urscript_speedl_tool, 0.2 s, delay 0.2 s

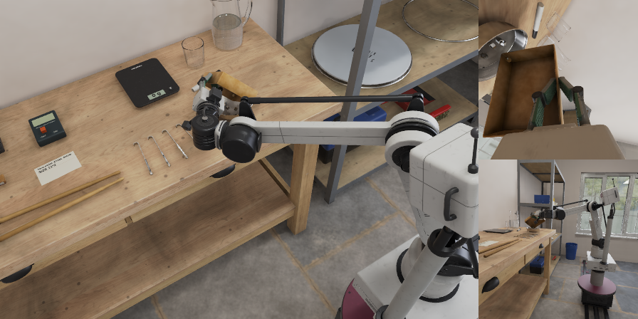R -120 893 1037, 0 12 99, -80 -60 8, 3. Camera 1958, -3 78 63, 100 4 0

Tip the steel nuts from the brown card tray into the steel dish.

speedl(in_tool([0.028, 0.000, -0.023, -0.10, -0.15, -0.09]), a=5)
rq_move(255)
